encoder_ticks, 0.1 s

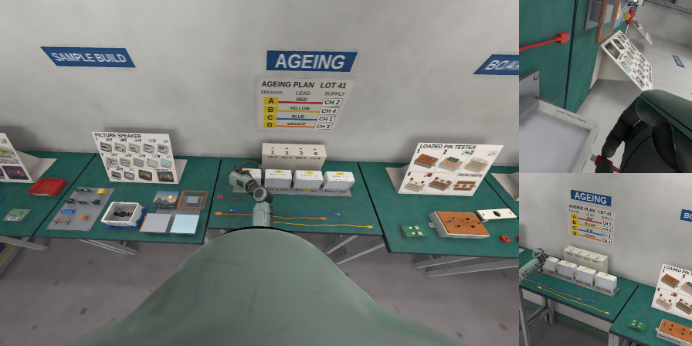R joints 4 -1 97 62 -46 -141, 663 94 915, 93 -3 -35, 4 100 3, 0, tips 23 41 129, 25 67 131, 8 53 79, -13 51 70. Torso joints 706. Base. Camera 102 -1 1676, 58 -1 -81, -2 -100 0
2089,2033,3155,2748,1529,446,0,23,41,129,25,67,131,8,53,79,-13,51,70,706,0,0,2048

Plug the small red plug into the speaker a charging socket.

2089,2033,3150,2752,1532,440,0,23,44,128,25,65,130,8,53,80,-13,50,72,706,0,0,2048
